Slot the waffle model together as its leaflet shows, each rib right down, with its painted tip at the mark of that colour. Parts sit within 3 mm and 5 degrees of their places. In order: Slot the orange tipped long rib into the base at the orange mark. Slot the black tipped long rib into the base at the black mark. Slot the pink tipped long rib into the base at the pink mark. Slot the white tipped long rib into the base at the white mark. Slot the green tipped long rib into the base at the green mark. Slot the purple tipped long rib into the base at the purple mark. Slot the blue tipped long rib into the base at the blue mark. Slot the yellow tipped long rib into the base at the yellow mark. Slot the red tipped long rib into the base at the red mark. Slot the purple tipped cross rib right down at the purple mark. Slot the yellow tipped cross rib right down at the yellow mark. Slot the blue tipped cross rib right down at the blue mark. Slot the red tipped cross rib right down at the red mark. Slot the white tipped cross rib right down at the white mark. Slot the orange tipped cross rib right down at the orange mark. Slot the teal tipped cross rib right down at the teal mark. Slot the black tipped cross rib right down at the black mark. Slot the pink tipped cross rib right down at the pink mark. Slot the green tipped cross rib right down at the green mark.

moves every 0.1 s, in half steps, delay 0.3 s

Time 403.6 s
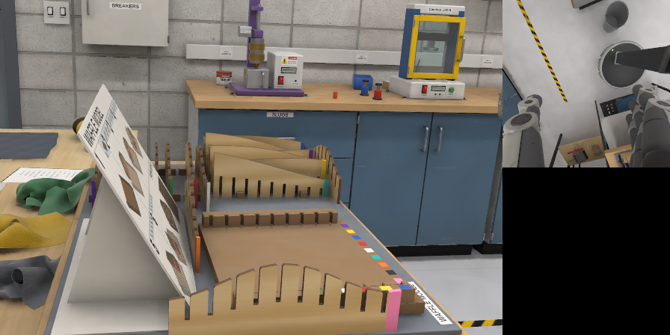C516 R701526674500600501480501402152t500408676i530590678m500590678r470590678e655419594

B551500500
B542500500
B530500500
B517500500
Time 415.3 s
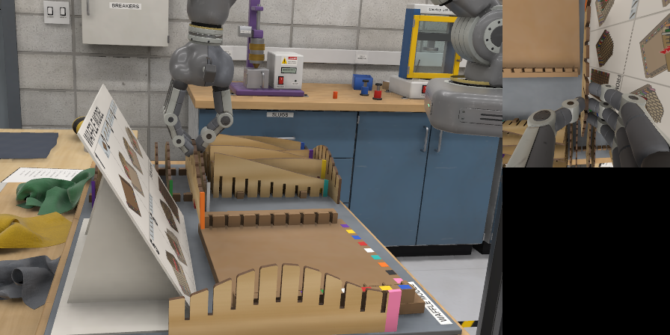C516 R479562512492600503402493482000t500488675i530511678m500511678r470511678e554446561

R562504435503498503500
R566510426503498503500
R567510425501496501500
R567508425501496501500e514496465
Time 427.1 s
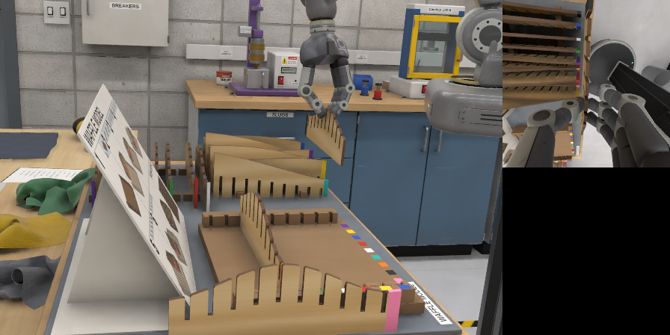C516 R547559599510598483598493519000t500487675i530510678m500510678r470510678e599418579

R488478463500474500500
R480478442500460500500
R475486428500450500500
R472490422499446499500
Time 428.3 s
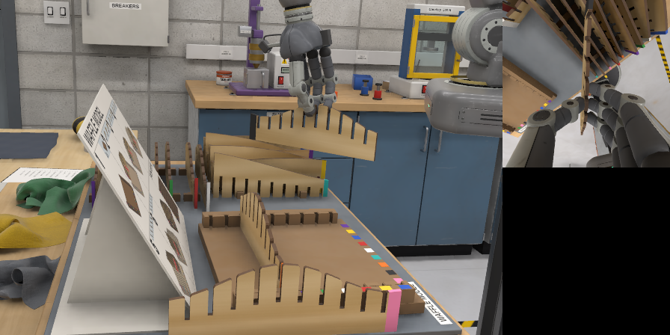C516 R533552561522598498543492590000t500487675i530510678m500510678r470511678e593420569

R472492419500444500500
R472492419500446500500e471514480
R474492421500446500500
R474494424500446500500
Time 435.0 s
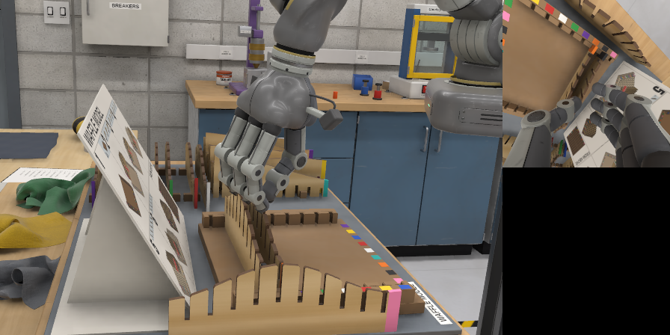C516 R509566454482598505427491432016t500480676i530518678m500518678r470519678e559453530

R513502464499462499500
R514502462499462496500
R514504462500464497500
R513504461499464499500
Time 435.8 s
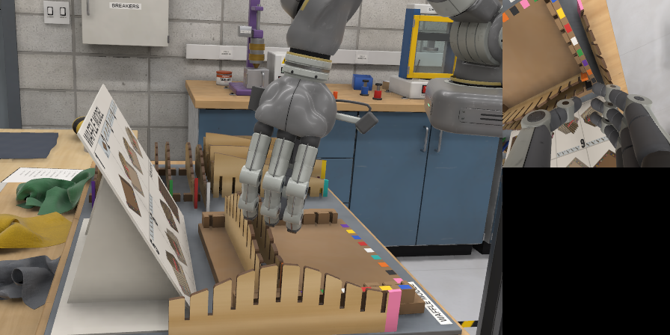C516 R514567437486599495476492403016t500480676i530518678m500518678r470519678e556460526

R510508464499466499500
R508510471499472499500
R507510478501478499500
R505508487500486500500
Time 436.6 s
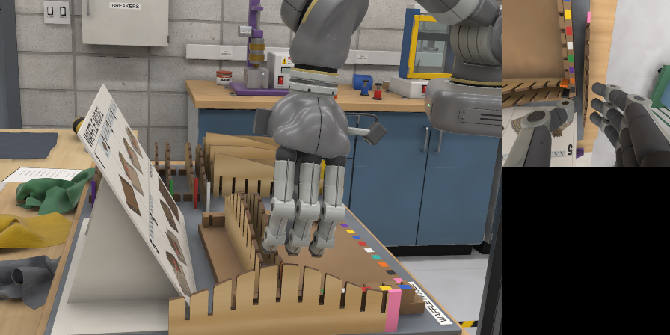C516 R518571424492599491518493402016t500480676i530518678m500518678r470519678e555470519

hold
hold
hold
R499514499
R499530496500502500500
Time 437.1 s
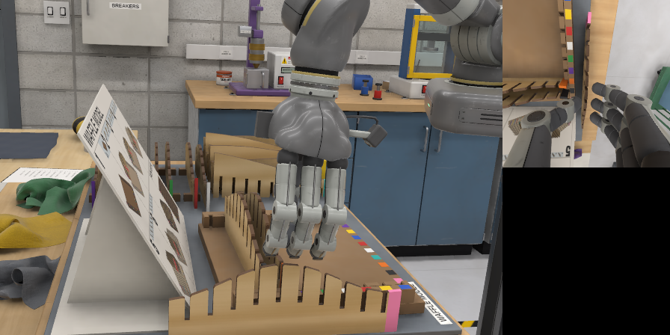C516 R518571424492599491519493402016t500480676i530518678m500518678r470519678e554470518

R500536494
R501530499
R503522500
R501514499
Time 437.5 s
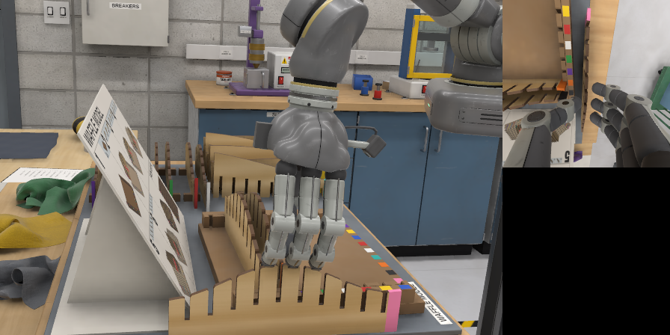C516 R518576423492599491518493402016t500480676i530518678m500518678r470519678e554472517

R501508499
hold
hold
hold
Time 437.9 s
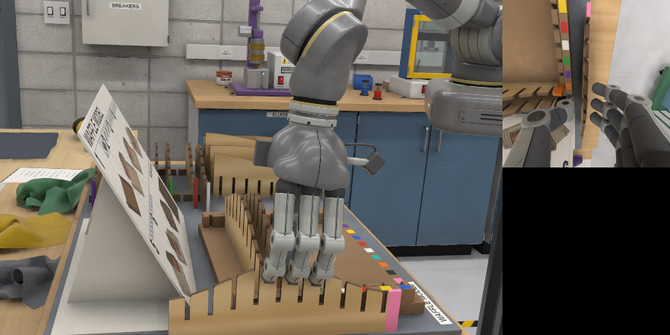C516 R518580423492599491518493402016t500480676i530518678m500518678r470519678e554475516

hold
Rt500504500i500496500m500496500r500496500
Rt500505500i500495500m500495500r500495500
Ri500495500
Rt500505500i500495500m500495500r500495500
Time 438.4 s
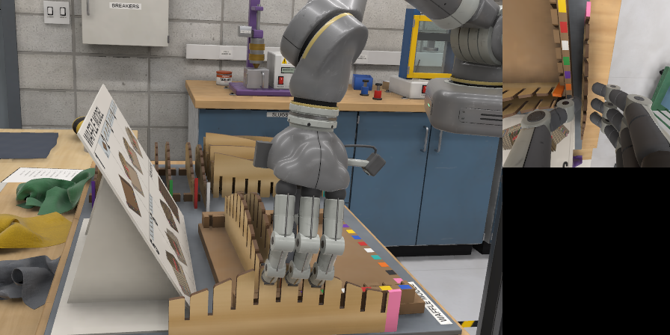C516 R518580423492599491518493402015t500480676i530518678m500518678r470518678e554475516

Rt500505500i500495500m500495500r500495500
Rt500505500i500495500m500495500r500495500
R500498500t500499500i500498500m500498500r500499500
R500488500t500510495i500495497m500495497r500495497
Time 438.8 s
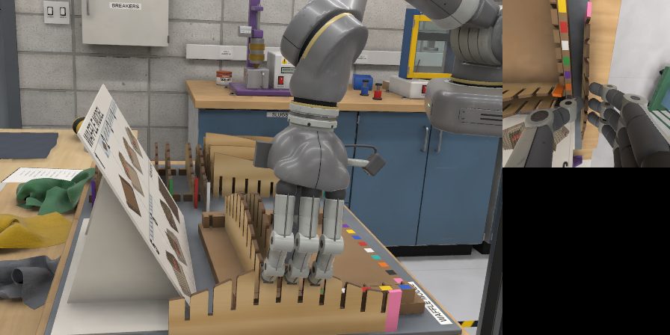C516 R518580423492599491518493402005t500485676i530513678m500513678r470513678e554475516

R500472500t500521489i500490495m500490495r500490495e500490508
R500440500t500530483i500486493m500486493r500485493
R499412501t500528485r500486494
R500398500i500486494
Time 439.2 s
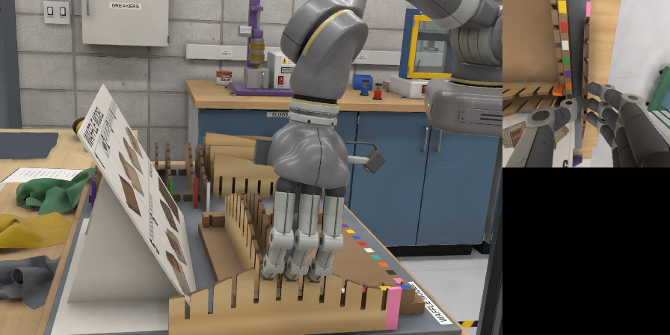C516 R518579423492599491518493402002t500485676i530510678m500511678r470511678e554475516

R501402501
R501422501
R500444500
R500464500
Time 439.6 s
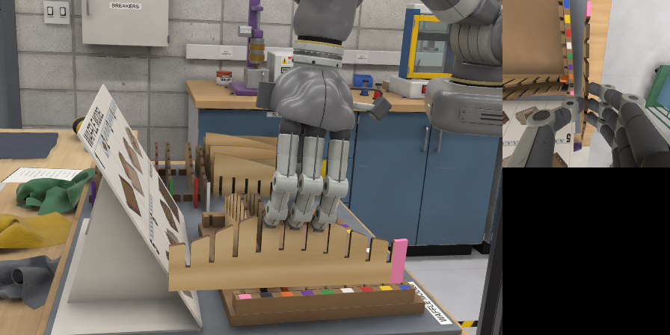C516 R518557423492599491518492402000t500487675i530510678m500510677r470511677e557465519

R499480501
R499492501
hold
hold
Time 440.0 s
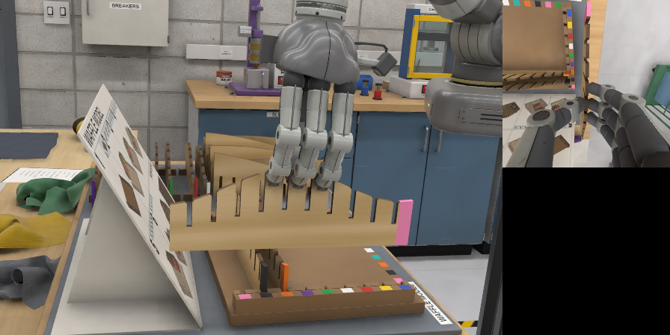C516 R518549423492599491518493402000t500487675i530510678m500510677r470511677e559462520

R497498511500508500500
R491496522500518500500
R486496532500528500500
R484498536499536501500e496484525
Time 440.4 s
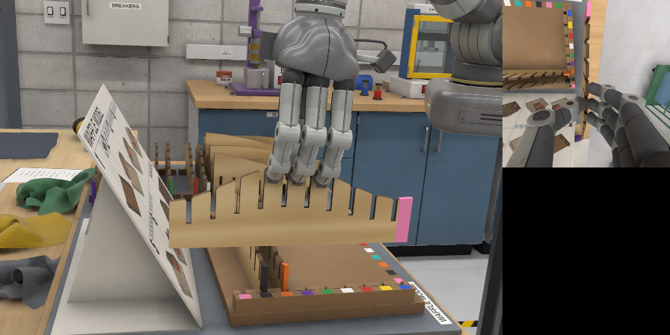C516 R518548423492599491517493402000t500487675i530510678m500510677r470511677e559462520

R481498539499538501500
R480498540500536500500
R481498539500536500500
R483500540500538500500
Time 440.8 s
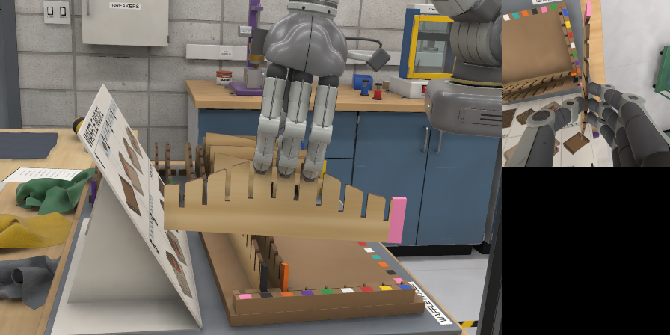C516 R515548430489599493494492400000t500487675i530510678m500510677r470511677e559458524

R481500539501538501500
R483500537501536501500
R484500536501536501500
R483500537500536503500
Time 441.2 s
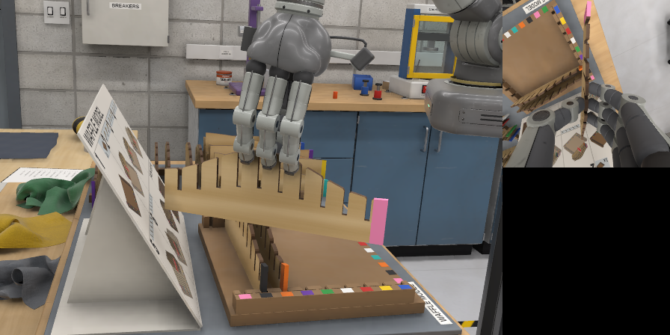C516 R510548440487599497463492408000t500487675i530510678m500510677r470511677e559454529

R483500540499536501500
R480500540500538500500
R478500539501538501500
R480500534501536501500
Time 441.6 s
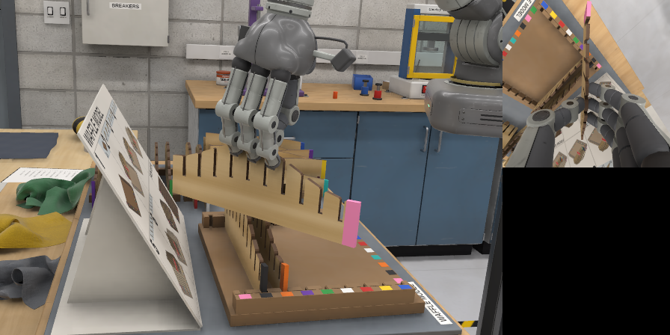C516 R507548447485599500442491419000t500487675i530510678m500510677r470511677e560451531

R480500537501536501500
R480500537500536500500e494498511
R480504537500536500500e492500512
R481514539501536501500
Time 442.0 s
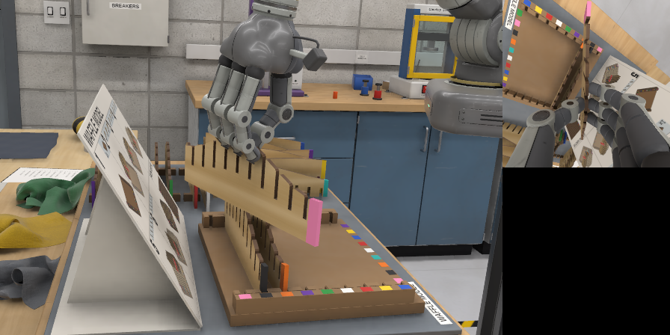C516 R502548455485599504421491439000t500487675i530510678m500510677r470511677e561450533

R481540536501534501500
R484564530501530501500
R489570524500520500500
R497558511500510500500
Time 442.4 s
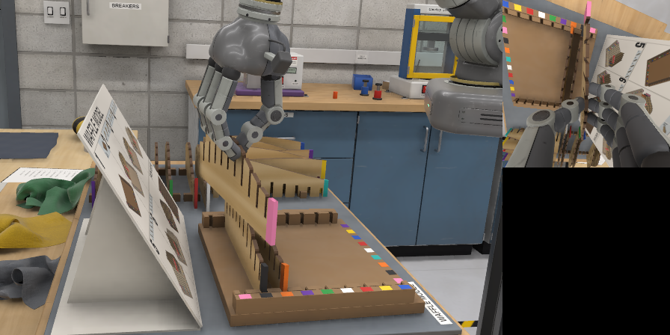C516 R497552464486599509406490466000t500487675i530510678m500510677r470511677e559450535

R501538507
R501522501500502500500
hold
R500502500
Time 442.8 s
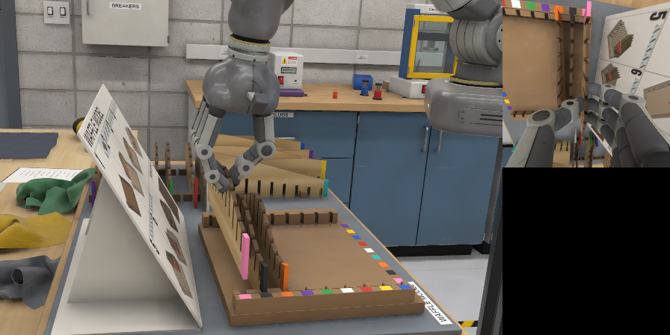C516 R496565468488599511403491476000t500487675i530510678m500510677r470511677e556454534

hold
hold
hold
R501502501501500501500
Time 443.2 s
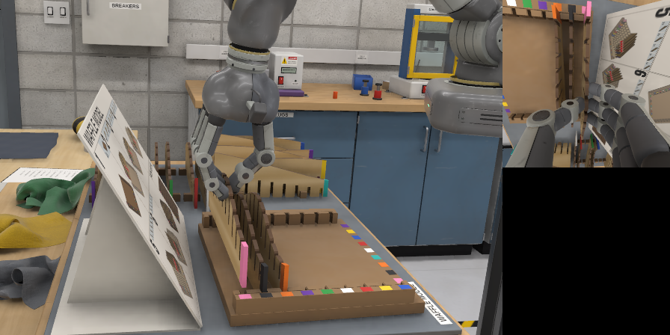C516 R496567468488599511403491477000t500487675i530510678m500510677r470511677e555456533

R503504500503500503500
R503508497
R501512499501500501500
R500512497
R503508494497500500500
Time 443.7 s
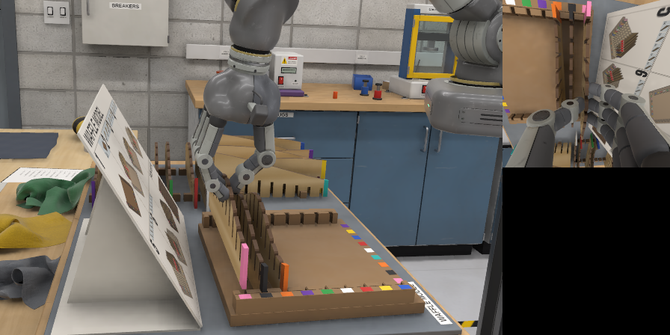C516 R496568467487598512403490477000t500487675i530510678m500510677r470511677e556456532

R503510500493500498500
R500512508490500498500
R497510508493500498500
R498506504
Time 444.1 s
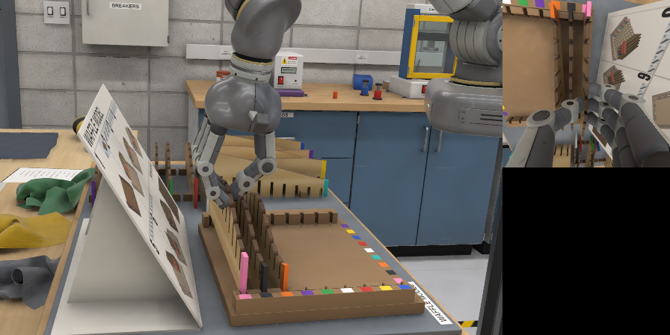C516 R496570467487598511403489477000t500487675i530510678m500510677r470511677e555457533

R499502501499500499500
hold
hold
hold
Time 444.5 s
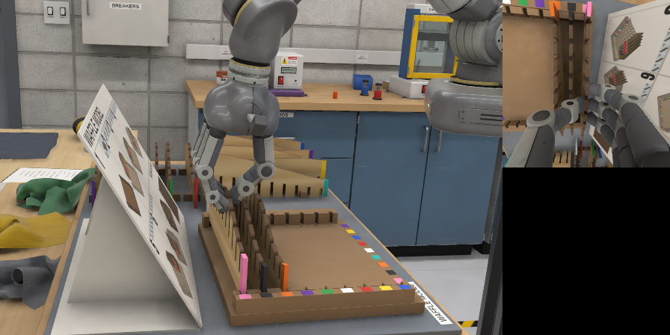C516 R496572468488599507403490478000t500487675i530510678m500510677r470511677e554457535

hold
Rt500513494i500492497m500493497r500493497
Rt500501500i500499500m500499500r500499500
Rt500498500i500502500m500501500r500501500
Rt500498500i500503500m500503500r500503500
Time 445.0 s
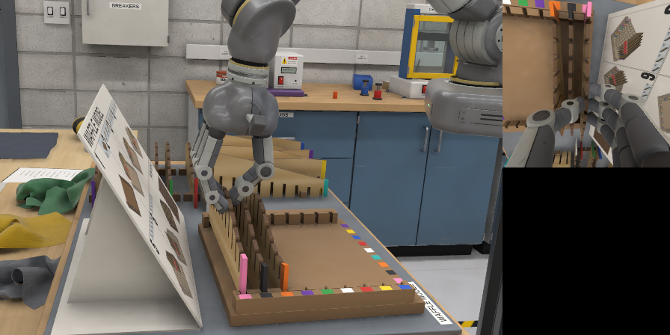C516 R496572468488599507403490478000t500487675i530510678m500511678r470511677e554457535

Rt500498499i500503499
Ri500502500m500502500r500502500
Ri500503500m500502500r500502500
Rt500498500m500502500r500502500
Rt500498501
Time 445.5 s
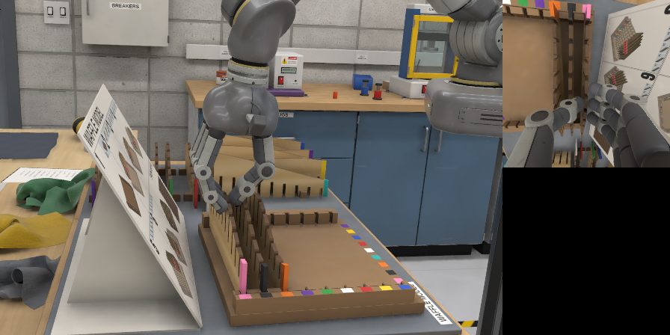C516 R496572468488599507403490478006t500484675i530513678m500513678r470513678e554457535

hold
hold
R498476504
R497456514501500501500
R491460552504500502500m500501500
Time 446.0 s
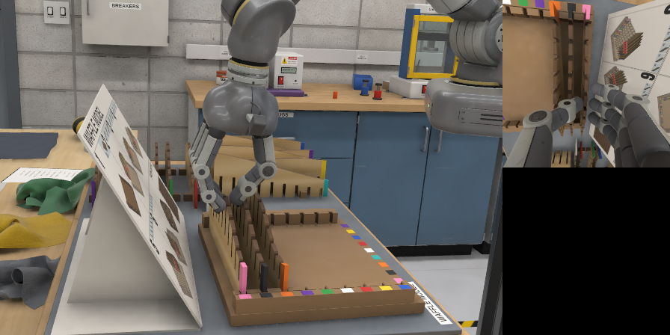C516 R496572468488599507403490478010t500482675i530516678m500515678r470515678e554457535

R483480588506502500500e504472548
R478494607507502499500e500474554
R480500605508502500500e502478547
R483504603508502500500
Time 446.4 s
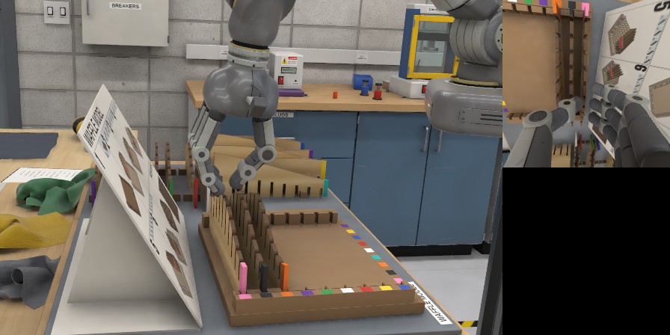C516 R495566473487599508403489477010t500482676i530516678m500516678r470516678e556452538

R483506603510502499500
R478506604508502500500
R480506602508502500500
R483506605508502500500
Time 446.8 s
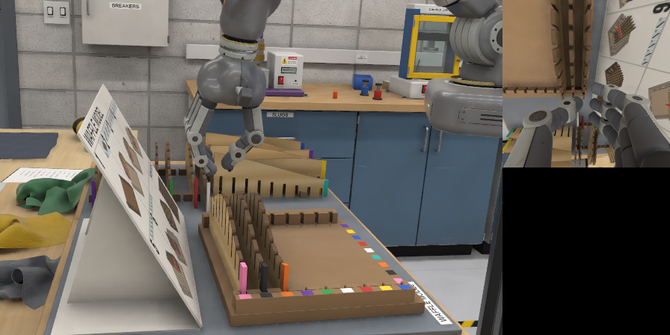C516 R490566499487598515403490478011t500482676i530516678m500516678r470516678e557446552

R484508607508502500500
R484510607508502500500
R484508604508500500500
R483506605508502500500e500496535
